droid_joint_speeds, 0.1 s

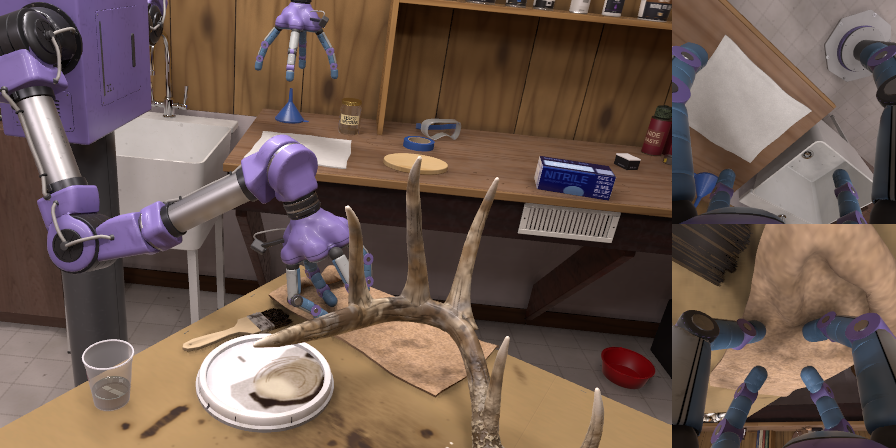R joints 22 20 101 57 -119 5, 670 -389 30, 44 -6 -90, 72 62 31, 63, tips 0 -40 178, 40 1 178, 0 42 179, -42 0 179. L joints 0 139 117 -68 83 -96, 444 406 298, 0 0 -100, 0 -100 0, 195, tips 0 110 179, 110 0 179, 0 -110 179, -110 0 179. Camera 698 -1289 583, -5 91 -41, 99 10 9

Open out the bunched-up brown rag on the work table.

[-0.17, -0.12, 0.27, -0.03, -0.15, 0.14, 0.65, 0.000, 0.000, 0.000, 0.014, -0.004, 0.000, 0.000, 0.000, 0.000, 0.000, 0.000, 0.000, -0.01, 0.01, -0.01, 0.01, -0.01, -0.01, 0.00, 0.000, 0.000, 0.000, 0.000, 0.000, 0.000, 0.000, 0.000, 0.000, 0.000, 0.000, 0.000]
